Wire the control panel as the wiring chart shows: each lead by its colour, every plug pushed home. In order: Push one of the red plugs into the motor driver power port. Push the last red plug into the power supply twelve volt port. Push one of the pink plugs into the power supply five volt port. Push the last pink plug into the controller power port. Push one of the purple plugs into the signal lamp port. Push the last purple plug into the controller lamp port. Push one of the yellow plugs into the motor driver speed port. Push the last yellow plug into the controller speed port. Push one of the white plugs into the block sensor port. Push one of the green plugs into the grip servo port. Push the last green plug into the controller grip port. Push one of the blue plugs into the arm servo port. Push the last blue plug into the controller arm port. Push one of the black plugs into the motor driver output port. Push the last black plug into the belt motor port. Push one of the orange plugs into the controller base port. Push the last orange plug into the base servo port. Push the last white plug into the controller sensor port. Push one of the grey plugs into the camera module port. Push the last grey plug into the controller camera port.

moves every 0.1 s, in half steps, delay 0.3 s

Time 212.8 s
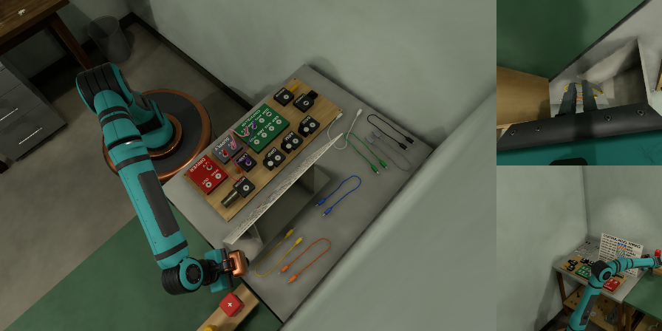C564 R479751285560577521476492597012

R514496504
R514496504498498499500
R514496504498498499500
R513496506498496501500
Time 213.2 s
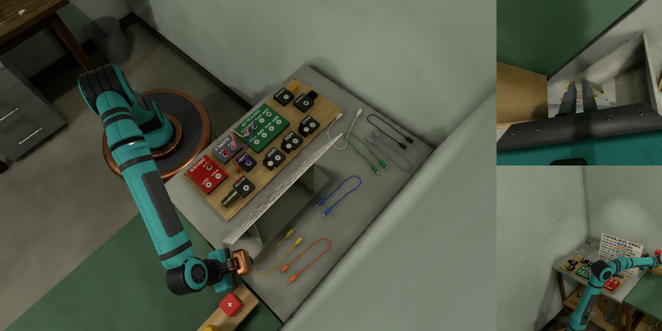C564 R481751286559578522474493596012

R511496505497496503500
R511496505
R512496503497498503500
R511496503
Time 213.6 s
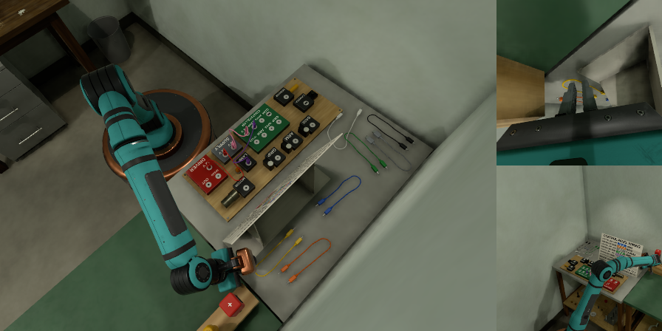C564 R484751286558578522472494596012

R511498503499496504500
R511498503499496504500
R513498504
R513498504497498503500
